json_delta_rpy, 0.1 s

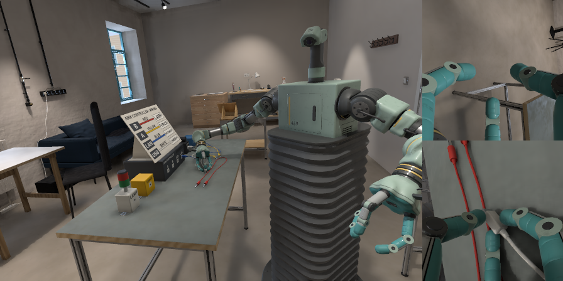R 300 -517 19, 33 71 -63, -26 -57 -78, 19, tips 0 -17 146, 15 9 147, -15 9 147. L 465 421 189, 78 -14 -62, 61 -11 79, 46, tips 0 31 147, 26 -15 146, -27 -15 146. Base. Camera 949 618 546, -51 -82 -27, -83 55 -9

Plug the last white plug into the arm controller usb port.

{"right": {"position": {"x": 0.1, "y": 0.4, "z": -1.1}, "grip": 0.08, "thumb": {"thumb_x": 0.0, "thumb_y": 2.6, "thumb_z": 0.0}, "index": {"index_x": -3.0, "index_y": -2.5, "index_z": -0.7}, "middle": {"middle_x": 3.4, "middle_y": -2.5, "middle_z": -0.7}}}
